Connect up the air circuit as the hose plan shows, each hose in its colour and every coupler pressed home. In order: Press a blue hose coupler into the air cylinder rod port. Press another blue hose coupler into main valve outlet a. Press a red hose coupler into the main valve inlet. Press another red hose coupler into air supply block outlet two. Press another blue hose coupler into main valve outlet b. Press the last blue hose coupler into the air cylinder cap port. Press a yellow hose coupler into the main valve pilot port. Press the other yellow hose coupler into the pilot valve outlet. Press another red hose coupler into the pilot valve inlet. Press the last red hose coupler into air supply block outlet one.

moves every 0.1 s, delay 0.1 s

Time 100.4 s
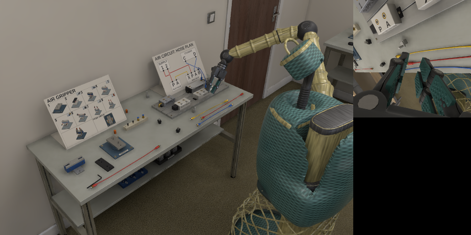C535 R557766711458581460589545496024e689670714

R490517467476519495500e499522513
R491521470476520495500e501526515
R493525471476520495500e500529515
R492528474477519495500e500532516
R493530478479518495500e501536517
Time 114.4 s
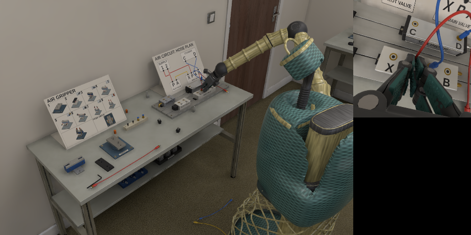C535 R550781745459581541571501570005e675670712

hold
hold
hold
hold
hold
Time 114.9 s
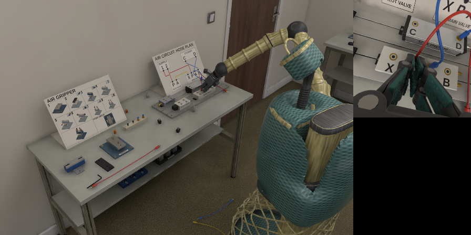C535 R550781745459581541571501570005e675670712

hold
hold
hold
hold
hold
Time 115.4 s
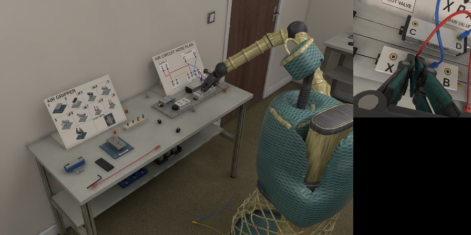C535 R550781745459581541571501570005e675670712

hold
hold
hold
hold
hold
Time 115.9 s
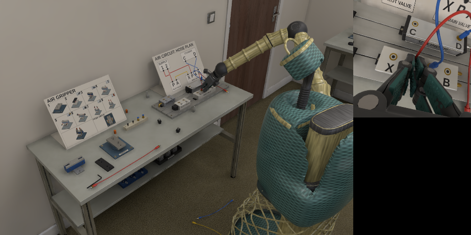C535 R550781745459581541571501570005e675670712

hold
hold
hold
hold
hold
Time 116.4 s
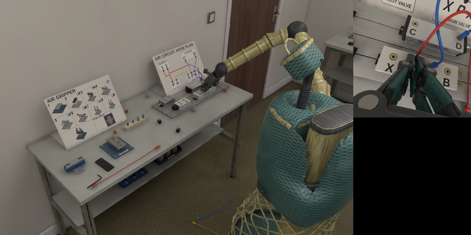C535 R550781745459581541571501570005e675670712

hold
hold
hold
hold
hold
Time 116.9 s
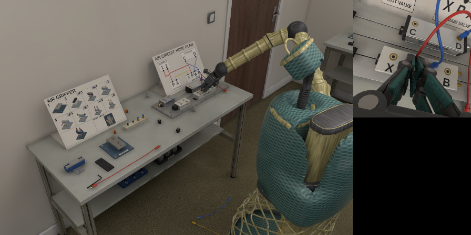C535 R550781745459581541571501570005e675670712

hold
hold
hold
hold
hold
